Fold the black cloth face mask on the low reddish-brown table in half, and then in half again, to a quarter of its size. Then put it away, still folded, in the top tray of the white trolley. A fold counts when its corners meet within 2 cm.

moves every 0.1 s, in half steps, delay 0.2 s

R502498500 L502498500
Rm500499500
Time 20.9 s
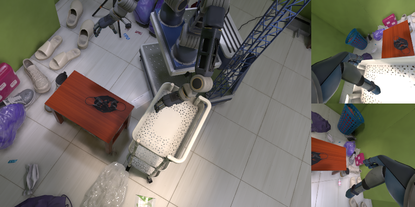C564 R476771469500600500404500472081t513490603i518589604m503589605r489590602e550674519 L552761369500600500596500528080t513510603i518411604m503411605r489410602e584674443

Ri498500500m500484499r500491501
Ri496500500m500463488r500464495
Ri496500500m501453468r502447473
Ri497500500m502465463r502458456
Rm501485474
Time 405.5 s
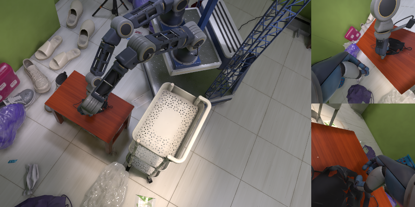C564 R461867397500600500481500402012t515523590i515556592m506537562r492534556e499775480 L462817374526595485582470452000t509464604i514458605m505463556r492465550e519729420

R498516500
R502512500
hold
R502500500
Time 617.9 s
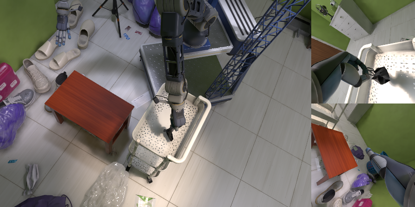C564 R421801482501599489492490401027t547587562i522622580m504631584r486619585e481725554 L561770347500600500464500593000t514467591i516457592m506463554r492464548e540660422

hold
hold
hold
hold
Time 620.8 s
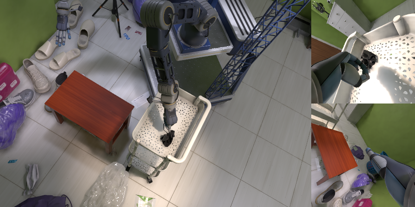C564 R421801482501599489492490401027t547587562i522622580m504631584r486619586e481725554 L557792358500600500464500593000t514467591i516457592m506463554r492464548e527676419

L500520525e480520507
L498520524e479522509
L499518522e482520508
L498518524
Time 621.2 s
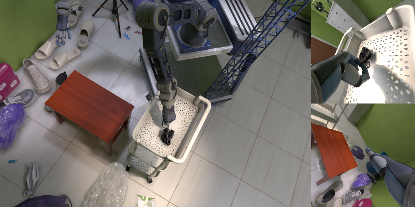C564 R421801482501599489492490401027t547587562i522622580m504631584r486619585e481725554 L556796363500600500464500593000t514467591i516457592m506463554r492464548e523680421

L498518524
L499518522
L499514520
L499514520
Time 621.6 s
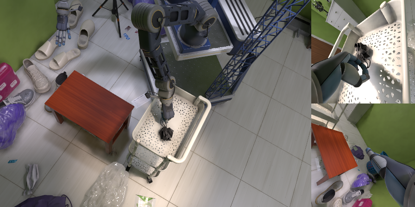C564 R421801482501599489492490401027t547587562i522622580m504631584r486619585e481725554 L556801368500600500464500593000t514467591i516457592m506463554r492464548e520684422

L500514518
L499510514
L499508512
hold
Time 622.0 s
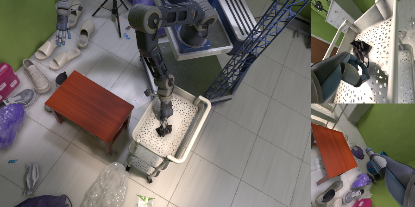C564 R421801482501599489492490401027t547587562i522622580m504631584r486619585e481725554 L555804372500600500464500593000t514467591i516457592m506463554r492464548e518687423

hold
hold
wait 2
Rr500499500 L501490496
Rr500502497 L500482492
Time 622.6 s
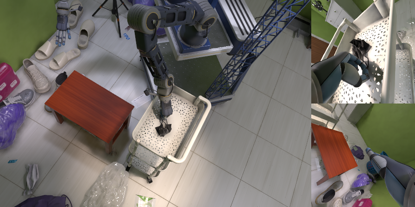C564 R421801482501599489492490401027t547587562i522622580m504631584r485619585e481725554 L555804373500600500464500593000t514467591i516457592m506463554r492464548e517688424

L501474486
L500468484
L500466482
L500466482
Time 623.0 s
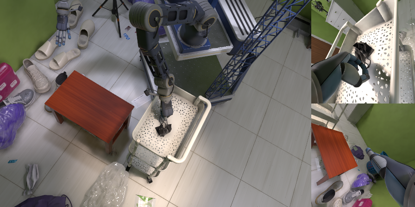C564 R421801482501599489492490401027t547587562i522622580m504631584r486619586e481725554 L555799370500600500464500593000t514467591i516457592m506463554r492464548e519683424

L501466480
L499466479
L499468479500498500500
L499470479500494500500
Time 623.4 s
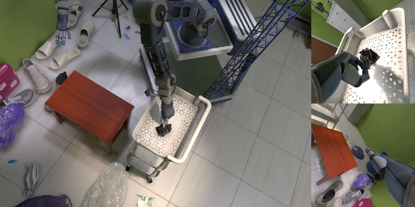C564 R421801482501599489492490401027t547587562i522622580m504631584r486619585e481725554 L555792365500600500464500593000t514467591i516457592m506463554r492464548e523676425

L500470475500490500500
L498472475500490500500
L498472475500490500500
L498472475500488500500
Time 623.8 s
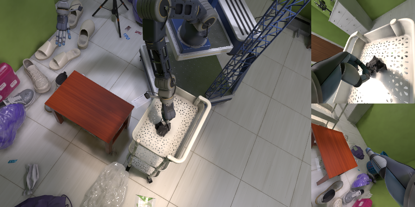C564 R421801482501599489492490401027t547587562i522622580m504631584r486619585e481725554 L554786360500600500458500591000t514467591i516457592m506463554r492464548e525673426

L498472475500488500500
L498472475500490500500
L497472477500488500500
L499472479500486500500
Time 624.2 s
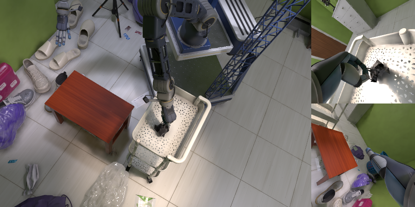C564 R421801482501599489492490401027t547587562i522622580m504631584r486619585e481725554 L553780355500600500451500587000t514467591i516457592m506463554r492464548e525671427

L500474482500484500500
L500474482500482500500
L500476484500482500500
L499476485500484500500
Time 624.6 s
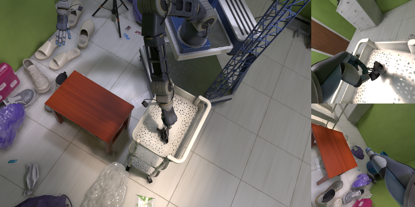C564 R421801482501599489492490401027t547587562i522622580m504631584r486619585e481725554 L553774350500600501441500580000t514467591i516457592m506463554r492464548e524671428

L499480487498488500500
L500486492498490500500
Rr500499500 L501492496500494500500
Rr500502497
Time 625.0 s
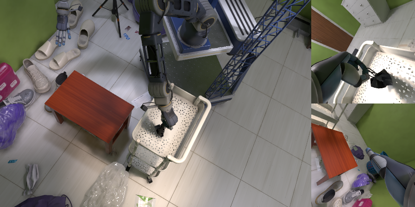C564 R421801482501599489492490401027t547587562i522622580m504631584r486619585e481725554 L553770347500600500433500574000t514467591i516457592m506463554r492464548e522672430

L502498500
hold
hold
hold
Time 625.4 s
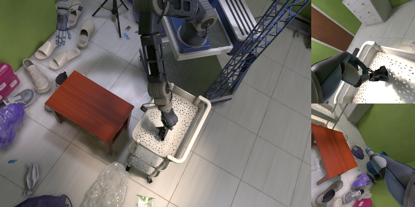C564 R421801482501599489492490401027t547587562i522622580m504631584r486619586e481725554 L553770347500600500432500573000t514467591i516457592m506463554r492464548e522672430

hold
hold
hold
hold
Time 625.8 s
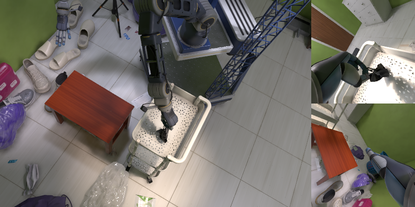C564 R421801482501599489492490401027t547587562i522622580m504631584r486619585e481725554 L553770347500600500432500573000t514467591i516457592m506463554r492464548e522672430

hold
hold
hold
hold
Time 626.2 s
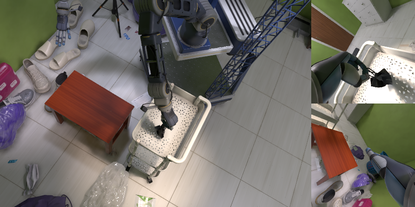C564 R421801482501599489492490401027t547587562i522622580m504631584r486619585e481725554 L553770347500600500432500573000t514467591i516457592m506463554r492464548e522672430

hold
hold
hold
hold
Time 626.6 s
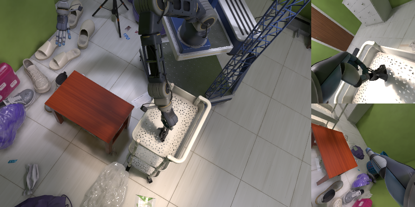C564 R421801482501599489492490401027t547587562i522622580m504631584r486619585e481725554 L553770347500600500432500573000t514467591i516457592m506463554r492464548e522672430

hold
hold
hold
hold
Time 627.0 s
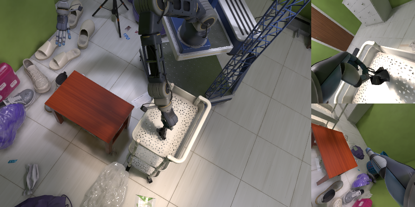C564 R421801482501599489492490401027t547587562i522622580m504631584r486619585e481725554 L553770347500600500432500573000t514467591i516457592m506463554r492464548e522672430

hold
Rr500499500
Rr499502497
hold
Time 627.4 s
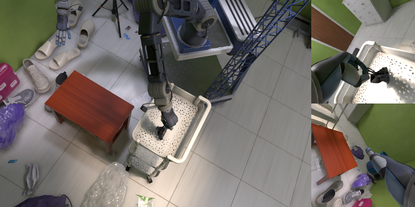C564 R421801482501599489492490401027t547587562i522622580m504631584r486619586e481725554 L553770347500600500432500573000t514467591i516457592m506463554r492464548e522672430

hold
hold
Rr500503496
hold
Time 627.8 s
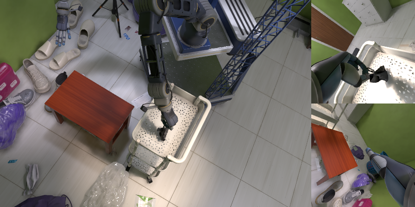C564 R421801482501599489492490401027t547587562i522622580m504631584r485619586e481725554 L553770347500600500432500573000t514467591i516457592m506463554r492464548e522672430

hold
hold
hold
hold
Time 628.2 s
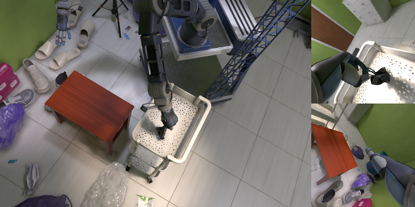C564 R421801482501599489492490401027t547587562i522622580m504631584r485619585e481725554 L553770347500600500432500573000t514467591i516457592m506463554r492464548e522672430

hold
hold
hold
Rr500499500
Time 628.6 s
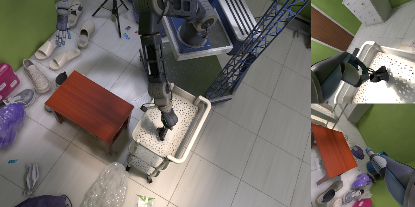C564 R421801482501599489492490401027t547587562i522622580m504631584r485619585e481725554 L553770347500600500432500573000t514467591i516457592m506463554r492464548e522672430

Rr500502497
hold
hold
L500498502500494500500
L495498503500488500500
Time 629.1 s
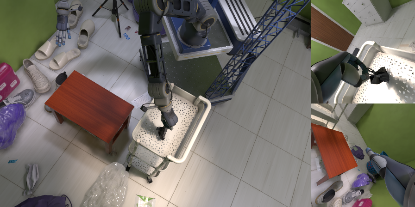C564 R421801482501599489492490401027t547587562i522622580m504631584r486619586e481725554 L553770347500600500432500573000t514467591i516457592m506463554r492464548e522672430

L493500504500482500500
L492500506500478500500
L490498508500476500500
L490498506500478500500
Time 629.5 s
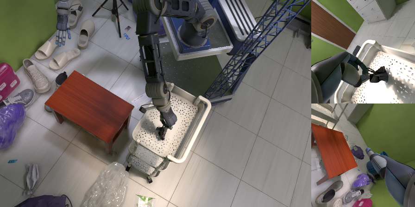C564 R421801482501599489492490401027t547587562i522622580m504631584r486619586e481725554 L551770348500600500425500566000t514467591i516457592m506463554r492464548e519676431

L490500506500478500500
L490500506500476500500
L490500506500476500500
L490500506500478500500
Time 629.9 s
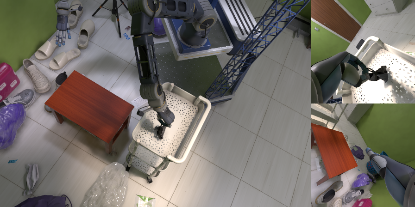C564 R421801482501599489492490401027t547587562i522622580m504631584r486619585e481725554 L549770349500600500414500551000t514467591i516457592m506463554r492464548e515681433

L490498506500478500500
L492500506500476500500
L492500508500476500500
L490500506500478500500
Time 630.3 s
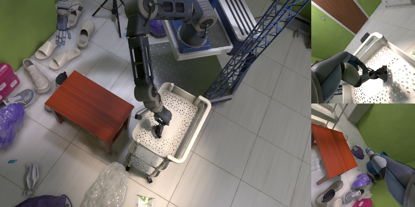C564 R421801482501599489492490401027t547587562i522622580m504631584r486619585e481725554 L546770351500600500406500535000t514467591i516457592m506463554r492464548e513685433

L493498504500482500500
L497498503500488500500
L500498502500494500500
hold
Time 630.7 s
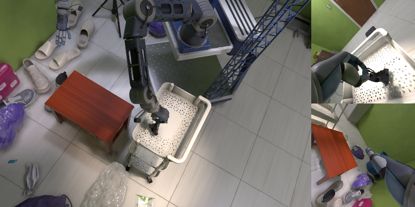C564 R421801482501599489492490401027t547587562i522622580m504631584r486619585e481725554 L544771352500600500402500521000t514467591i516457592m506463554r492464548e512688432

hold
hold
Rr500499500
Rr500502497
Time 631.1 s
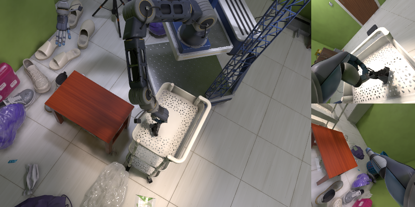C564 R421801482501599489492490401027t547587562i522622580m504631584r486619585e481725554 L544771352500600500402500519000t514467591i516457592m506463554r492464548e512688432

hold
hold
hold
hold
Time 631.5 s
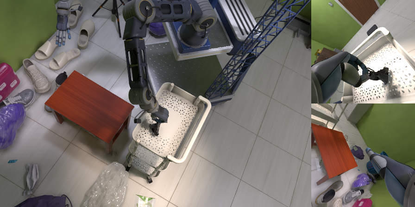C564 R421801482501599489492490401027t547587562i522622580m504631584r486619586e481725554 L544771352500600500402500519000t514467591i516457592m506463554r492464548e512688432

hold
L506502501500498502500
L514506503500496502500
L519510505500494500500
L521512505500492500500
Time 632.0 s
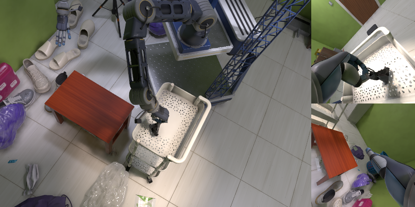C564 R421801482501599489492490401027t547587562i522622580m504631584r486619585e481725554 L545771352500600500402500518000t514467591i516457592m506463554r492464548e512688431

L523512506500492500500
L525512506500492500500
L527512507500492500500
L527512507500490500500
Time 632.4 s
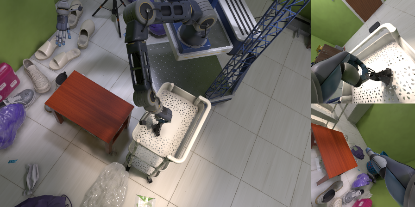C564 R421801482501599489492490401027t547587562i522622580m504631584r486619585e481725554 L550775353500600500401500512000t514467591i516457592m506463554r492464548e513690430

L527514509500490500500
L529514509500492500500
L529514509500492500500
L527514509500492502500
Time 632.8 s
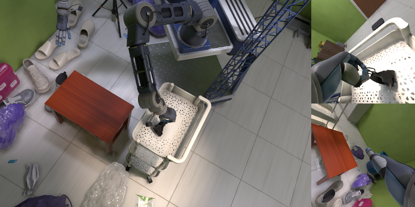C564 R421801482501599489492490401027t547587562i522622580m504631584r486619585e481725554 L556778355500600500400500505000t514467591i516457592m506463554r492464548e514691427

L525516508500490502500
L523518508500490500500
L522520510500492500500
L524520510500492500500
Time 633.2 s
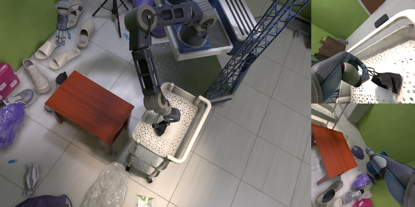C564 R421801482501599489492490401027t547587562i522622580m504631584r486619585e481725554 L561782357499600500400499498000t514467591i516457592m506463554r492464548e514693425

Rr500499500 L524518510500492500500
Rr500502497 L522518510500492500500
L517516506500492500500
L511510505500494500500
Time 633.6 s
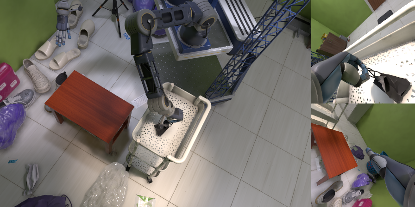C564 R421801482501599489492490401027t547587562i522622580m504631584r486618587e481725554 L566786359499600500400499492000t514467591i516457592m506463554r492464548e515695422

L507504504
hold
hold
hold
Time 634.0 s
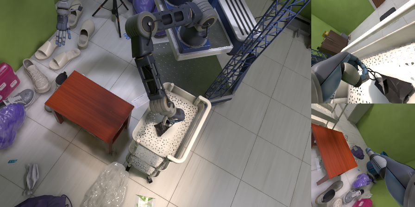C564 R421801482501599489492490401027t547587562i522622580m504631584r486619585e481725554 L568788359499600500401499489000t514467591i516457592m506463554r492464548e515696421

L506504501500498500500
L509510504500496500500
L513516507500494500500
L514520510500492500500
L516520510500492500500
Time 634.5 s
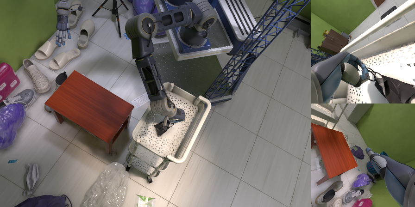C564 R421801482501599489492490401027t547587562i522622580m504631584r486619585e481725554 L569790360500600500401500486000t514467591i516457592m506463554r492464548e516698420

L517520508500492500500
L517522508500492500500
L514522510500492500500
L514520510500492500500
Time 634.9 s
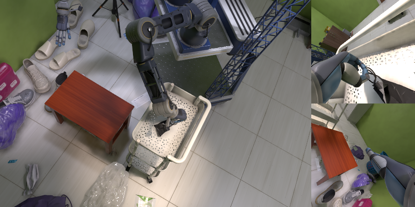C564 R421801482501599489492490401027t547587562i522622580m504631584r486619585e481725554 L573795362500600500402500480000t514467591i516457592m506463554r492464548e517701418

L512518509500492500500
L510518509500492500500
L508518508500492500500
L508518508500492500500
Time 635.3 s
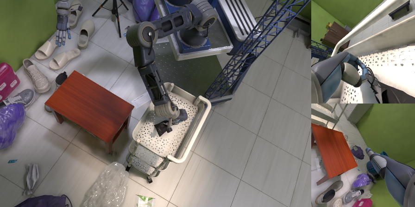C564 R421801482501599489492490401027t547587562i522622580m504631584r486619585e481725554 L575800364500600500403500474000t514467591i516457592m506463554r492464548e517704416

L508518510500492500500
Rr500499500 L506514508500494500500
Rr499502497 L505508503500494500500
L503504503
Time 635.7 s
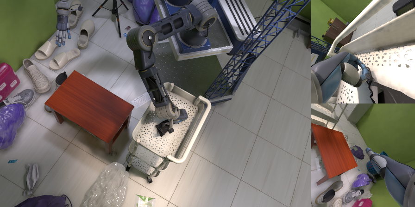C564 R421801482501599489492490401027t547587562i522622580m504631584r486619586e481725554 L576804366500600500405500469000t514467591i516457592m506463554r492464548e518707414

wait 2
Rr500503496
hold
L502502500
L502506500500502502500
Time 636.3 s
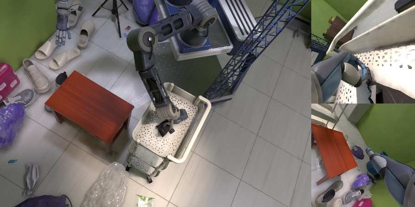C564 R421801482501599489492490401027t547587562i522622580m504631584r485619585e481725554 L577805366500600500406500467000t514467591i516457592m506463554r492464548e518708414

L502506500
hold
hold
hold
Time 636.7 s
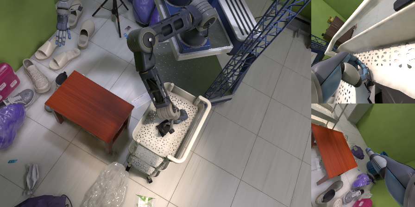C564 R421801482501599489492490401027t547587562i522622580m504631584r485619585e481725554 L577806366500600500405500468000t514467591i516457592m506463554r492464548e518708413

Lt501496498i501503498m500500501
Rr500499500 Lt501501499i500498499m500501504r500501503
Rr500502497 Lt500506500i499492500m500500505r500501505
Lt500507500i498491500m500500505
Lt500507500i499492500m500500505r500501504
Lt500503500i499496500m500501503r500501503
Li500499500m500500502
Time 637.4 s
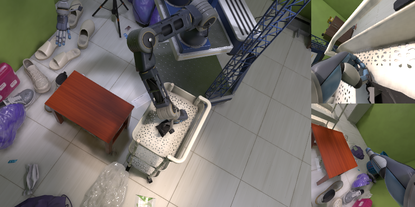C564 R421801482501599489492490401027t547587562i522622580m504631584r486619586e481725554 L577806366500600500405500468004t514472591i515449592m506463560r492466553e518708413

hold
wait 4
L502494500
L502490500
L502484500
